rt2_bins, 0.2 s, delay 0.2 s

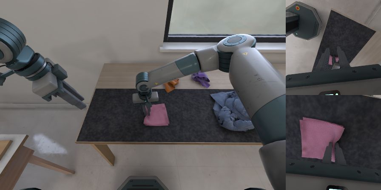R 524 -25 17, 0 -9 -100, -5 99 -9, 10. L 409 238 277, 13 -23 -97, 87 50 0, 28. Base. Head 0 49. Camera 133 2 636, 66 0 -75, 0 -100 0

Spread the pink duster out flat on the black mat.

0 128 131 139 134 128 125 245 128 128 128 128 128 128 199 128 128 128 128 128
